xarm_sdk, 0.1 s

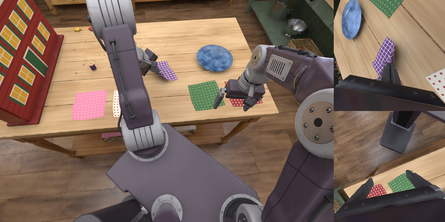R 384 31 138, 0 0 -100, -57 82 0, 110. L 386 441 48, 50 -6 -86, -86 8 -51, 3. Camera -11 42 698, 34 28 -90, 64 -77 0
right.set_servo_cartesian([383.6, 30.6, 138.0, 179.9, -0.1, -145.1])
right.set_gripper_position(850)
left.set_servo_cartesian([386.3, 441.2, 48.5, -149.6, -0.4, -95.6])
left.set_gripper_position(21)

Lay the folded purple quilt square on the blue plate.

right.set_servo_cartesian([383.1, 30.6, 138.1, 180.0, -0.1, -145.1])
left.set_servo_cartesian([373.0, 446.3, 38.5, -141.5, -0.1, -95.6])
left.set_gripper_position(44)
